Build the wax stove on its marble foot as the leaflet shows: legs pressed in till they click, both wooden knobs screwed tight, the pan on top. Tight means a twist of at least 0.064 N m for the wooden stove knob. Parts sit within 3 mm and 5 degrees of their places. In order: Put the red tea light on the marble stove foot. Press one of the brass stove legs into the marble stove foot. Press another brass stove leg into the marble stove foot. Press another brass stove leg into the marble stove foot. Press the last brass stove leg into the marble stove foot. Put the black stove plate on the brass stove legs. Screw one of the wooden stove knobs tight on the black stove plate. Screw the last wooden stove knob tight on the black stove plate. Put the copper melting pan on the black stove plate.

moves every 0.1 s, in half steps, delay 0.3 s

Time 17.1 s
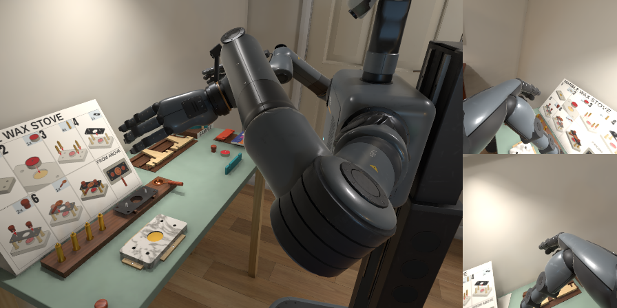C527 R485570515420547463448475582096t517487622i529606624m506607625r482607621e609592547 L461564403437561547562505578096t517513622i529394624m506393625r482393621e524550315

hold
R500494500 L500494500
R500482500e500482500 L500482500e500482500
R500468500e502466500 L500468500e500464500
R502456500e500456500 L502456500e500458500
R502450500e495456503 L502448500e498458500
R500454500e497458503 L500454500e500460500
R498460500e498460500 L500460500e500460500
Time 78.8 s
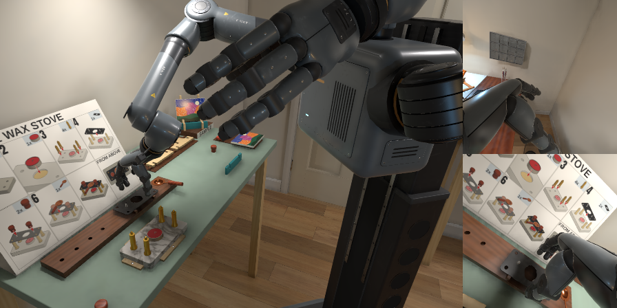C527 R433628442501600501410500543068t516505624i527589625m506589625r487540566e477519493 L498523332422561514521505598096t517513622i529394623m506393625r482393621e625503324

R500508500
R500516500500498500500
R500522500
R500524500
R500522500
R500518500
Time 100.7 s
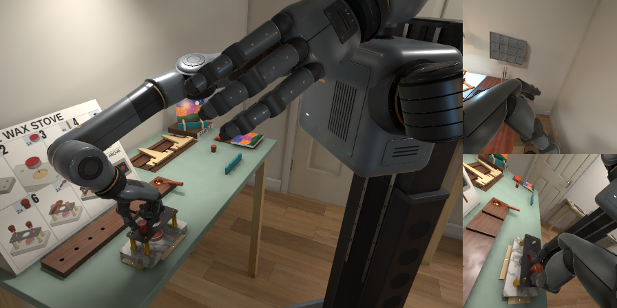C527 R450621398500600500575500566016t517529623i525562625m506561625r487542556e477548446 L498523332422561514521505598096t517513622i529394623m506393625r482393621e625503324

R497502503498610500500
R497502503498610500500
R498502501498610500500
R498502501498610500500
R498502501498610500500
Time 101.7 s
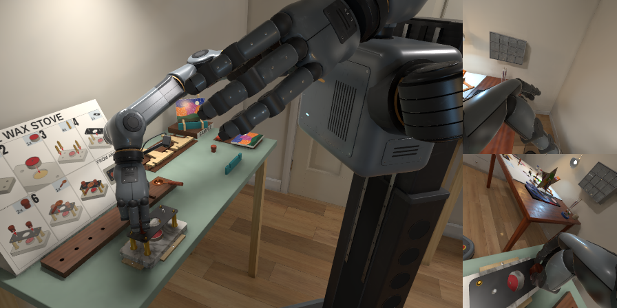C527 R451622398500600501517501401016t517529623i525562625m506561624r487542556e479553495 L498523332422561514521505598096t517513622i529394623m506393625r482393621e625503324

R500500502500494500500r500499500
R500500502500484500500t500499500i500502500m500502500
R500500500500464500500t500498500i500502500m500502500
R498500500500444500500t500495500i500505500m500505500r500500501
R498502500500420500500t500492501i501510500m500511500r500499505
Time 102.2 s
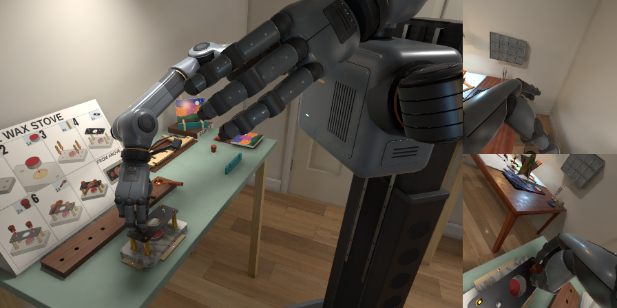C527 R450622398500600500500500400019t517527623i525564625m506562625r487542556e479549499 L498523332422561514521505598096t517513622i529394623m506393625r482393621e625503324

R498502500500398500500t500494501i501508500m500509500r500498506
R499500498500388500500t500497500r500498506
R499498498502388500500r500500505
R500498498501388502500r500500504
R500498500501388502500
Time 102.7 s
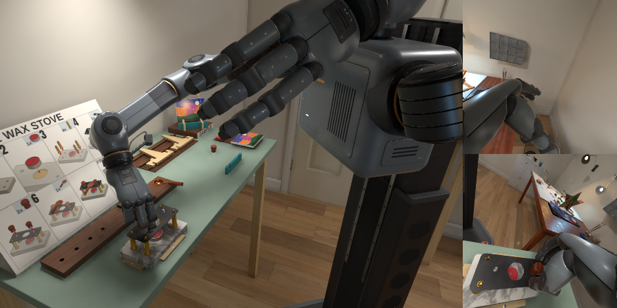C527 R450622398500600500567499426037t517520624i526574625m506573625r487540561e477555487 L498523333422561514521505598096t517513622i529394623m506393625r482393621e625503324

R500500500501388502500
R498500500503386503500i500499500
R498498500503386503500
R499498498503388503500
R498498500501386502500
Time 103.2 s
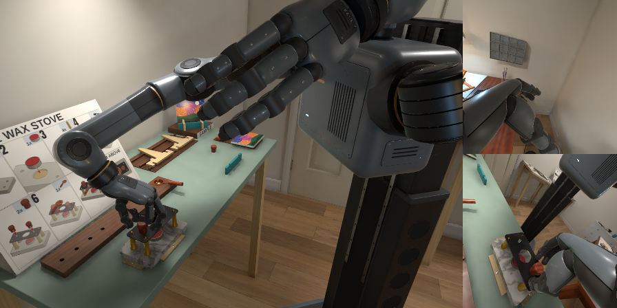C527 R450622398501600499599499512037t517520623i526574625m506573625r487540566e475553457 L498523332422561513521505598096t517513622i529394623m506393625r482393621e625503324

R498498500501386502500
R498498501501388502500
R500500500501386502500
R502500500501388502500
R502500500500388500500
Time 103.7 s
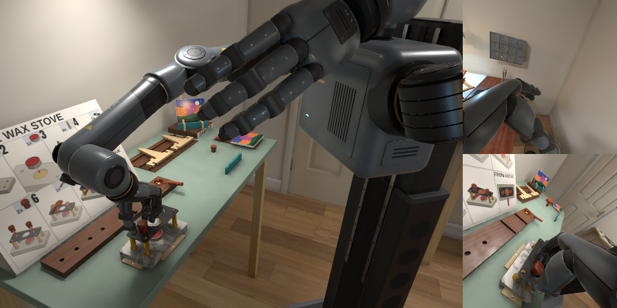C527 R450622398501600500526500597037t517520623i526573625m506573625r487540566e477544445 L498523332422561514521505598096t517513622i529394623m506393625r482393621e625503324

R500498500500388500500
R502498500500388500500
R502498500500390500500
R502500500500390500500t500501501i500498500m500498500
R502500500500390500500t500504501i500495500m500495500e503456569
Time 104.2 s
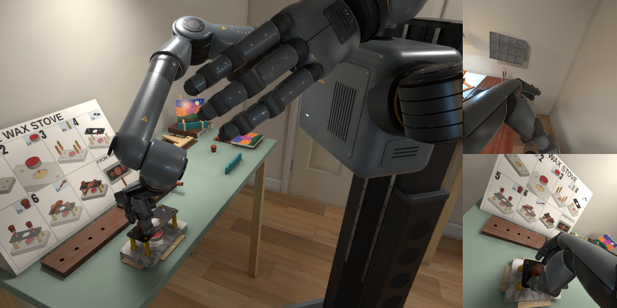C527 R450622398500600500434500576037t517520623i526573625m506573625r487540566e474529454 L498523332422561514521505598096t517513622i529394623m506393625r482393621e625503324

R502500500500390500500t500504500m500495500
R502498500498408500500i500498500m500499500
R501498502498434500500t500507498i500496499m500497499r500501499
R500500502498464500500t499500500i500499500m500499500r500500501
R498500500498488500500t500504499i500497499m500497499r500501500
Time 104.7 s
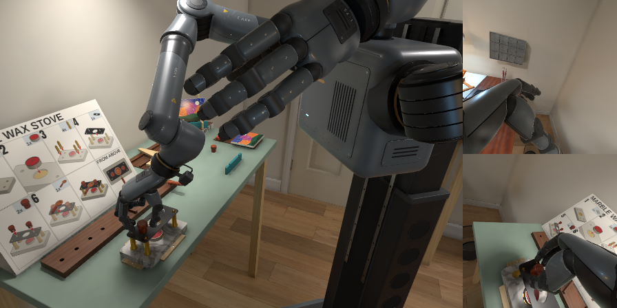C527 R450622398500600501404500470029t517524624i525569625m506569625r487540566e474517471 L498523332422561514521505598096t517513622i529394623m506393625r482393621e625503324

Rt501508499i500496499m500496499r500500497
Rt500499500i500501500m500501500r500500501
Rt500497501m500502501
R498500500500500500500t500495501r500500502
Rt500498501i500497501m500496501
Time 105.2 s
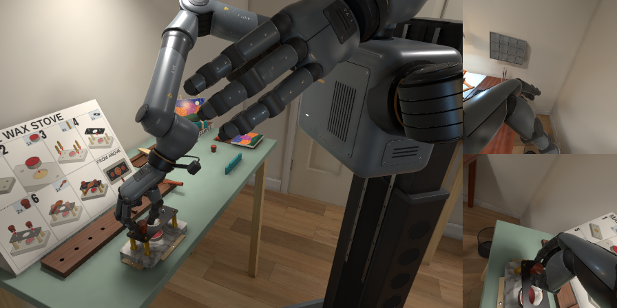C527 R450622398500600500414500449020t517529623i525565624m506565623r487541564e475515478 L498523332422561514521505598096t517513622i529394623m506393625r482393621e625503324

Ri500496500m500495500
Rt500501500i500495500m500495500
Ri499494500m500494500
Rm500495500
Ri499494500m500494500
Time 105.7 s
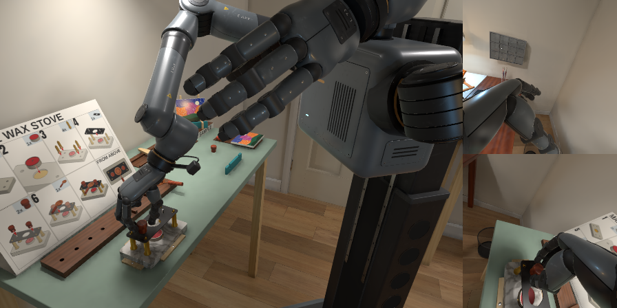C527 R450622398500600500414500449024t517525624i525565625m506565625r487540567e475515478 L498523332422561514521505598096t517513622i529394623m506393625r482393621e625503324

Rt500506499i500498499m500498499
Rt501511498i500496498m500497498r500500497
Rt501516496i500495497m500495496
Rt501514497i500494498r500500497
R500500500500512500500t501514497i499492498m500493497r500500497
R500500500500532500500r500500497
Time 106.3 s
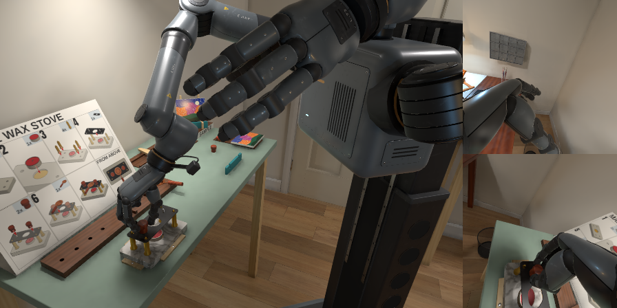C527 R450622398500600500414500449018t517526624i525560625m506560625r487540567e475515478 L498523332422561514521505598096t517513622i529394623m506393625r482393621e625503324

R500500500500562500500r500500497e494512459
R500500500500592498500
R500500500500610500500m500492497r500501497
R500502498502614500500
R500502498502614500500
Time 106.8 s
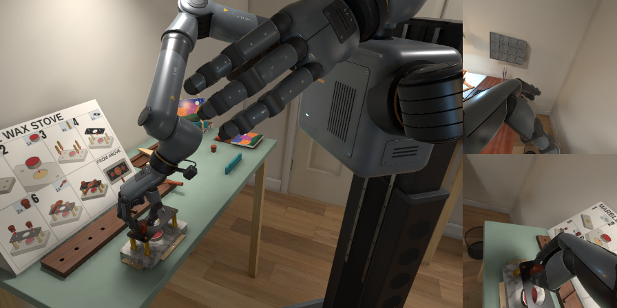C527 R450622398500600500404500472016t517528624i525561625m506561625r487540561e474517474 L498523332422561514521505598096t517513622i529394623m506393625r482393621e625503324

R498500500500616500500r500501498
R498500500500616500500
R500502500500616498500
R500502500500614498500
R498502500500614500500
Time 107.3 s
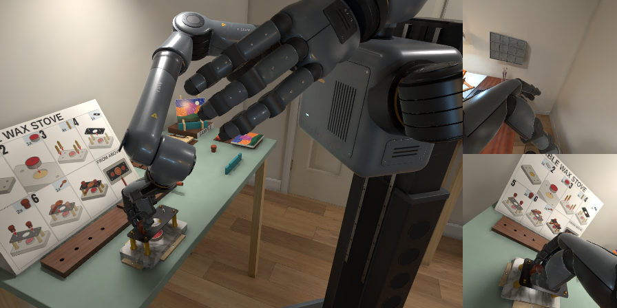C527 R450622398500600500429500571016t516528624i525560625m506560625r487542558e474528455 L498523332422561514521505598096t517513622i529394623m506393625r482393621e625503324

R498502500500614500500
R498502500500614500500
R498502500500614500500
R498502500498616501500
R498502500498614501500
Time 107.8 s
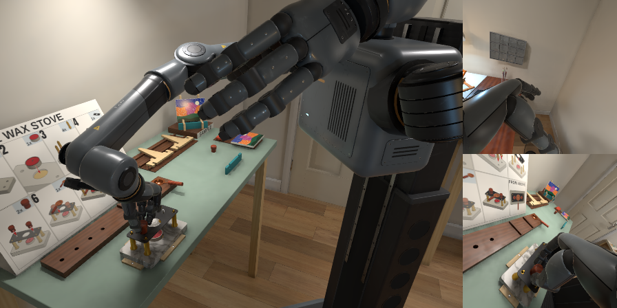C527 R450622398500600501521499598016t516528624i525560625m506560625r487542556e477544445 L498523332422561514521505598096t517513622i529394623m506393625r482393621e625503324

R496502501498614501500
R496502501498616500500
R498502501498616500500
R498502501498616501500
R496502501498616501500
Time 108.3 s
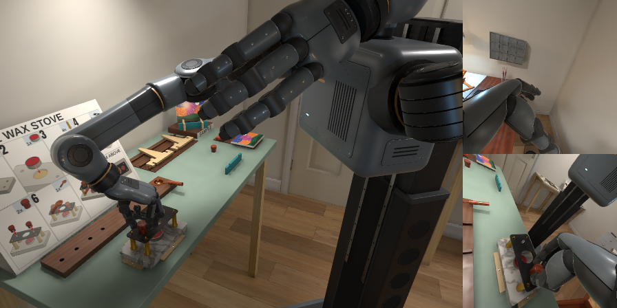C527 R451622398500600501596500527016t517528624i525561625m506560625r487542556e476553455 L498523332422561514521505598096t517513622i529394623m506393625r482393621e625503324

R498502501498616501500e517494620
R498502501498616501500t503513496r500501500
R498500501498600500500
R498500501498570500500
R498500501498538501500t501507499i500496499m500496499
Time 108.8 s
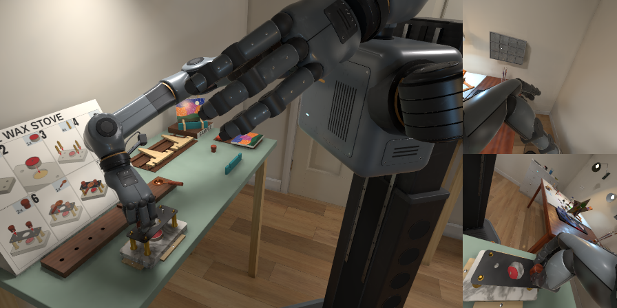C527 R451622398500600501560501420016t517528624i525561625m506560625r486542556e477556486 L498523332422561514521505598096t517513622i529394623m506393625r482393621e625503324

Rt499500500i500499500m500501500r500499500
R500500502500496502500t499499500i500501500
R500500502500488502500t499499500i500502500m500502500
R498500501500472500500t500498500i500502500m500502500
R498500501500450500500t500497500i500502500m500503500
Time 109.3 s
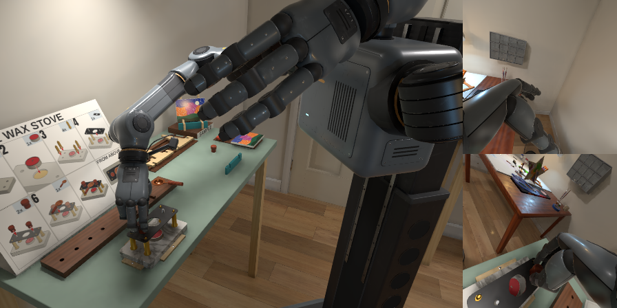C527 R451622398501600500508500400017t518527624i525561625m506561625r486543556e479551498 L498523332422561514521505598096t517513622i529394623m506393625r482393621e625503324

R500502500500426500500t500493500i501510499m500510499r500499504
R500502500500404500500t500493500i501512498m500512499r500498506
R499500498500394500500t500496500m500508500r500499507
R499498498502390500500i500503500r500499506
R499498498501390502500i500499501r500500504
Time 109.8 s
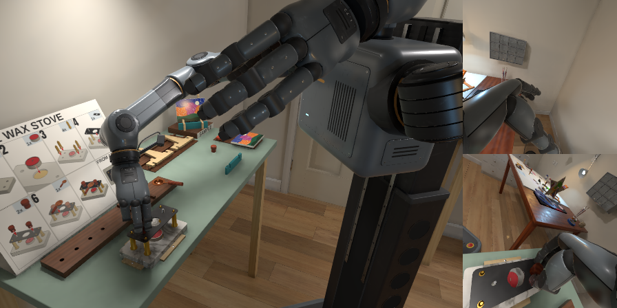C527 R450622399500600500545500411027t517523624i525567625m506566625r487542557e478555492 L498523332422561514521505598096t517513622i529394623m506393625r482393621e625503324

R499498498501390502500m500499500
R500500498502388500500r500500501
R500500500504390501500t500501500i500499500
R498498500503390503500
R499498498501390502500
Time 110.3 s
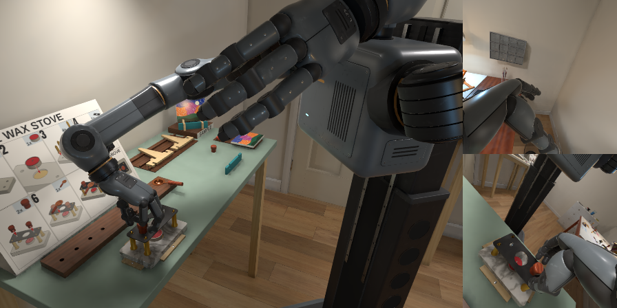C527 R450622398501600499600499493039t517519624i526575625m506574625r487540566e475554462 L498523332422561513521505598096t517513622i529394623m506393625r482393621e625503324

R500498500501388502500
R500500500501390502500
R498500500500390502500
R498498500500390502500
R500498500500390502500
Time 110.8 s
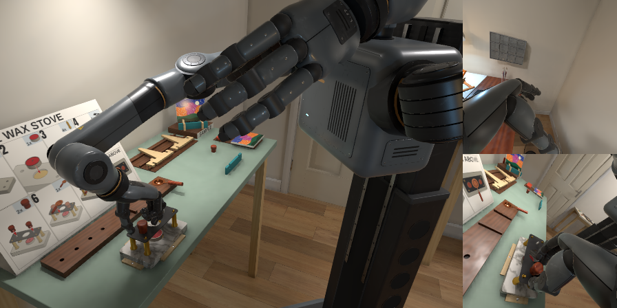C527 R450622398501600500556499583037t517520624i526574625m506573625r487540566e477547445 L498523332422561514521505598096t517513622i529394623m506393625r482393621e625503324

R502500500500392500500
R502500500502392500500
R502498500502392500500
R502498499500390500500
R502498499498390500500
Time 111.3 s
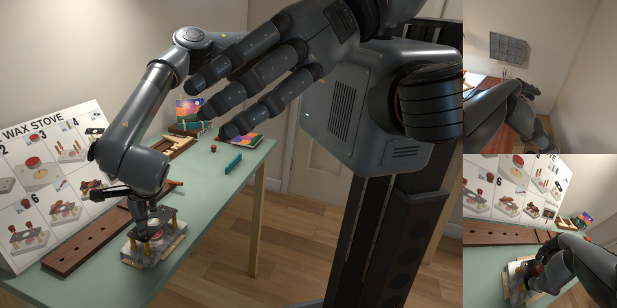C527 R450622398500600500455500589037t517520624i526574625m506573625r487540566e475533451 L498523332422561514521505598096t517513622i529394623m506393625r482393621e625503324

R504500501498392500500t500505500i499494500m500495500
R503500503500392500500t500505499i500497499m500498499
R501498502500404500500t500502500i500498500m500498500
R500498502498428500500t500502500i500498500m500499500e509478548
R498500500498454500500t500506499i500496500m500496500r500500499
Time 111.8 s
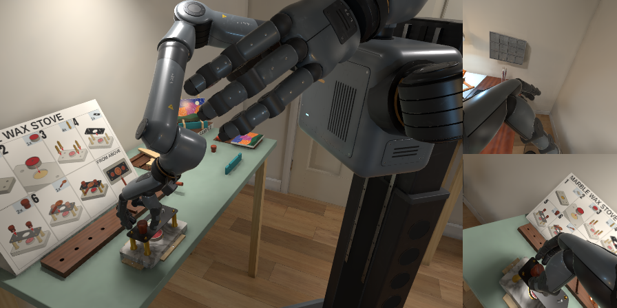C527 R450622398500600501401500516037t517520624i526574625m506573625r487540566e474520467 L498523332422561514521505598096t517513622i529394623m506393625r482393621e625503324

Rt500501500i500499500m500499500r500500501
Rt500505499i500497499m500497499r500500499
Rt499498500i500501500m500500501r500500501
Rm500500501
R500500502500500500500i500497500m500496500
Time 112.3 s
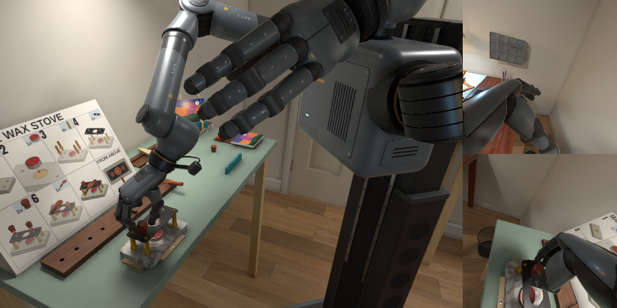C527 R450622398500600501414500448024t517527623i525567625m506568624r487540566e475515478 L498523332422561514521505598096t517513622i529394623m506393625r482393621e625503324

Rm500494499
Ri500496500m500494499
Ri500496500m500495500
Ri500496500m500501500
Ri500496500
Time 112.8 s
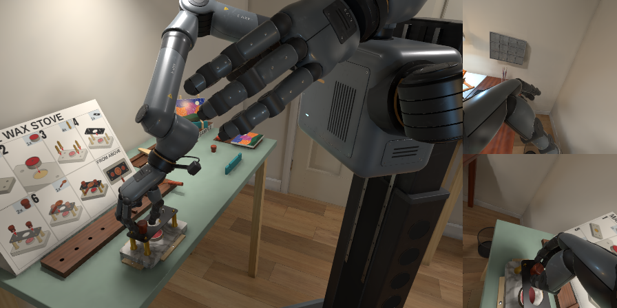C527 R450622398500600501414500449023t516526623i525565624m506565625r487540567e475515478 L498523332422561514521505598096t517513622i529394623m506393625r482393621e625503324

Rt501502500i500500499m500498499
Rt501508499i500498499m500494499r500500498
R500500500t501513497i500495498m500492498r500500497
Rt501510498m500494498
R500500500500512500500t501511498i500494499m500493498r500500497
R500500500500532500500r500500497
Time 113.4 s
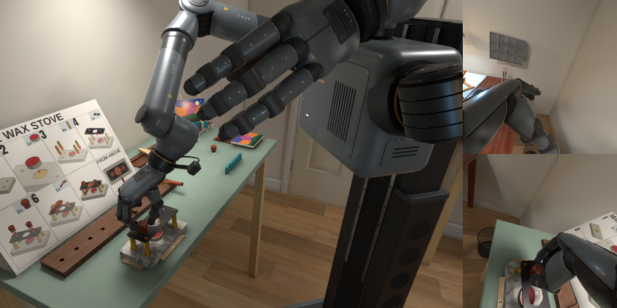C527 R450622398500600501414500449018t517528623i525562624m506561625r487540566e475515478 L498523332422561514521505598096t517513622i529394623m506393625r482393621e625503324

R500502500500560500500t501511497m500493497r500500497
R498502500500586500500t501512497i500494498r500500497
R498502500500602500500t501514496i499493498m500492497r500500497
R498502500500606500500t501516495m500492496
R498502500500606500500r500501498e501536430
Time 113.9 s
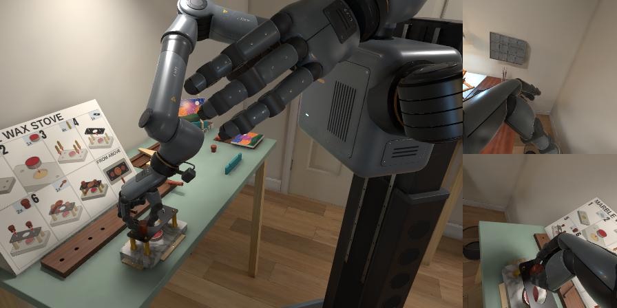C527 R450622398500600500404500472016t517528623i525561625m506561625r487540562e474517474 L498523332422561514521505598096t517513622i529394623m506393625r482393621e625503324

R500502500502608499500
R500502500502608499500t502515496r500501499
R498502500500608500500
R498502500500608500500r500501499
R498502500500606500500
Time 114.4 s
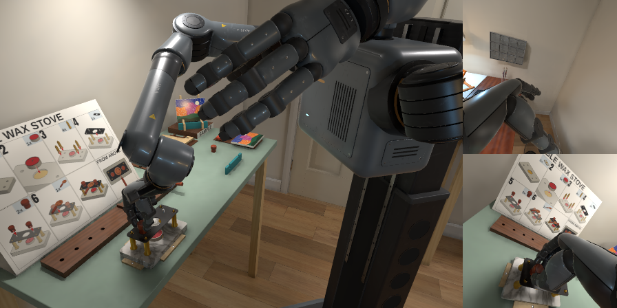C527 R450622398500600500424500565016t516529623i525561624m506561624r487541558e474527456 L498523332422561514521505598096t517513622i529394623m506393625r482393621e625503324

R498502500500606500500
R498502501500606500500
R498502501500608500500
R498502501498606500500
R498502501498606501500
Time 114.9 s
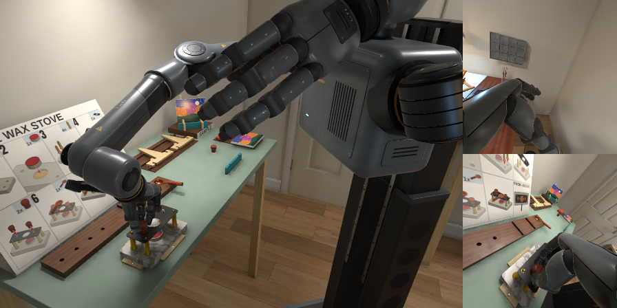C527 R450622398500600501515499599016t516529623i525561625m506561624r487542557e477542446 L498523332422561514521505598096t517513622i529394623m506393625r482393621e625503324

R498502501500608502500
R498502501500608500500
R498502501498606500500
R498502501498600501500
R498502501498592501500
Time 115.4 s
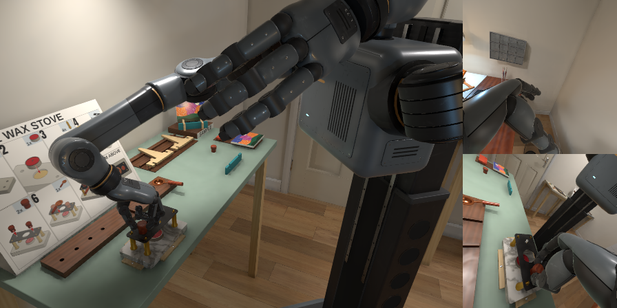C527 R450622398500600501592500539016t516529623i525561625m506561624r487542557e477552450 L498523332422561514521505598096t517513622i529394623m506393625r482393621e625503324

R498500501498582500500t505515496i499493497r500501499
R496500501498570500500
R496500499498560501500
R496500499498554501500m500489496
R496500499498544501500
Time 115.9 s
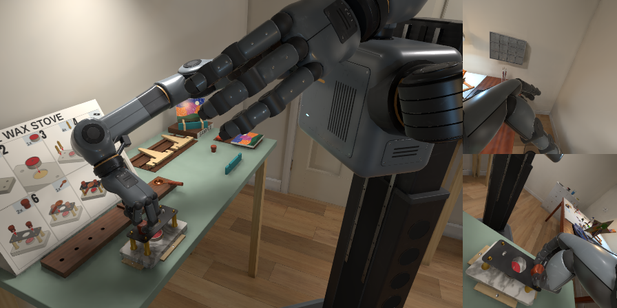C527 R451622398501600501588500453016t514529623i525560624m506562624r486542557e475557474 L498523332422561514521505598096t517513622i529394623m506393625r482393621e625503324

R494500499500534502500
R494500499500524502500
R492500500498512501500i500497499m500487495
R492500500
R492500500500502502500
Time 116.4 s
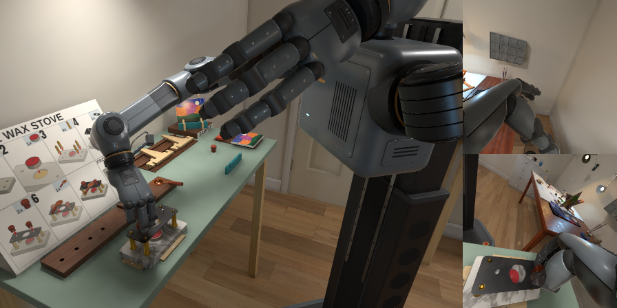C527 R451622398501600501558500419014t517530623i525558623m506563625r486543556e477557487 L498523333422561514521505598096t517513622i529394623m506393625r482393621e625503324

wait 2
Rt501507499i500499500m500493498
R492498500t500501500i500501500m500499500
R492496500t500499500m500501500
Rt500498500i500501500m500501500
R494496499t500498500i500501500m500501500
R494492499t500497500i500502500m500502500
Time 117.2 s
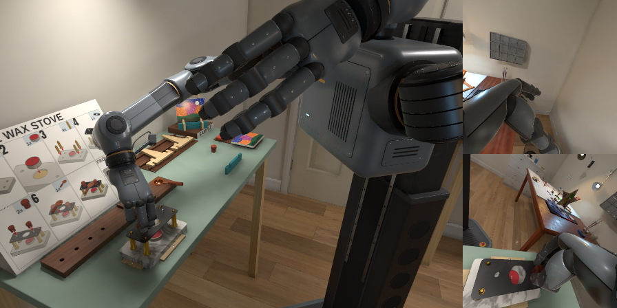C527 R451622399501600500554500416017t517529623i525559623m506564626r486543556e477557489 L498523332422561514521505598096t517513622i529394623m506393625r482393621e625503324

R496480499t500492500i501511500m500510499r500498504
R499466506500498502500t500499500i501506500m500502499r500499505
R507462531500488500500t500495500i501509500m500505499r500498506
R515466562500478500500t500495500i501507501m500505500r500499505
R521478588500468500500m500506500r500499505
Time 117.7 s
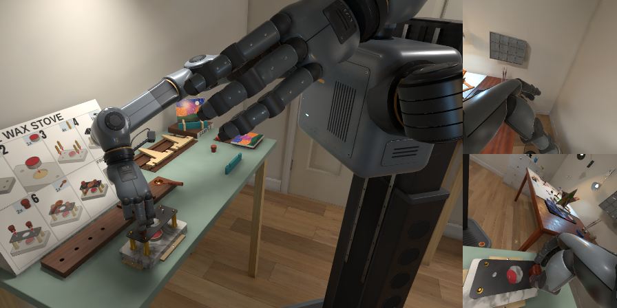C527 R450620398500600500554500416026t517525623i525565624m506568626r486543557e477556489 L498523332422561514521505598096t517513622i529394623m506393625r482393621e625503324

R524490607500460500500
R525498614500454500500r500500502
R527500614502452499500r500500501
R527502612502448499500r500500501
R527502614502446499500
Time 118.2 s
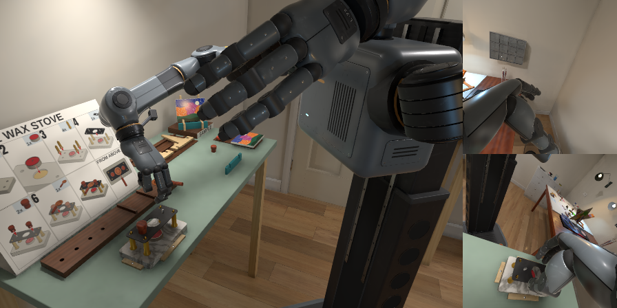C527 R455612419499600499575500433041t517518623i526575625m506576625r487540566e481551502 L498523332422561514521505598096t517513622i529394623m506393625r482393621e625503324

R527502614502444499500
R527502614502444500500
R527502614502442499500
R527502612502440499500
R527502614502440499500
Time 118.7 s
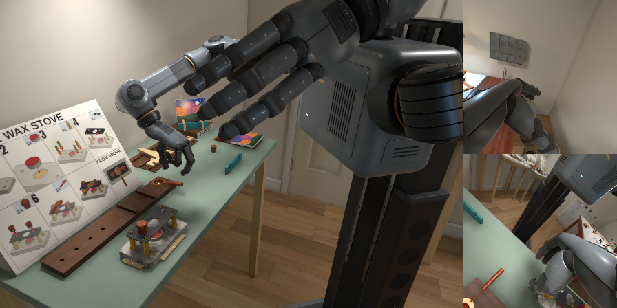C527 R462612450500600499597500477042t517518623i526575625m506576625r487540567e488545516 L498523332422561514521505598096t517513622i529394623m506393625r482393621e625503324

R525502614502440499500
R527502614502440499500
R527500614502440499500
R525500614502442499500
R527502614502444499500
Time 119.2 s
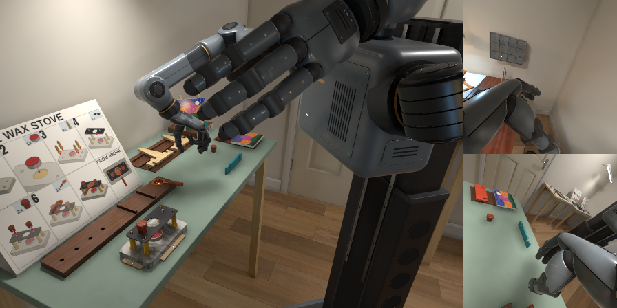C527 R469612478500600499596500527042t517518623i526575625m506576625r487540567e499536527 L498523332422561514521505598096t517513622i529394623m506393625r482393621e625503324

R527502612500446500500
R527502612500448500500
R525508612502450499500
R525520605502452499500
R521544590502458500500
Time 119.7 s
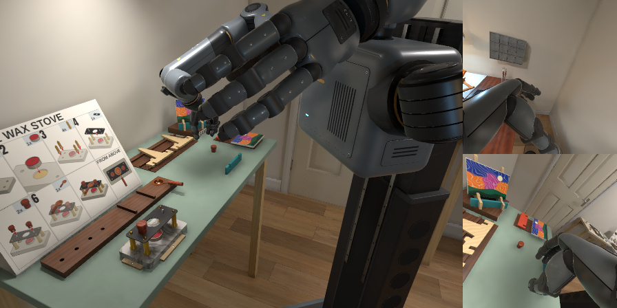C527 R477613512500600499565500576042t517518623i526575625m506576625r487540567e517522536 L498523332422561514521505598096t517513622i529394623m506393625r482393621e625503324

R515562570502464500500
R508564541500472500500
R504554517500482500500
R501532504500492502500
hold
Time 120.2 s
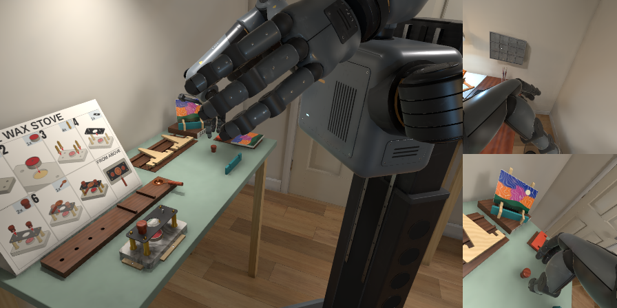C527 R483621536501600500533499594042t517518623i526575625m506576625r487540567e530512537 L498523332422561514521505598096t517513622i529394623m506393625r482393621e625503324

R500500498502500500500
hold
hold
R500512500
R502524499
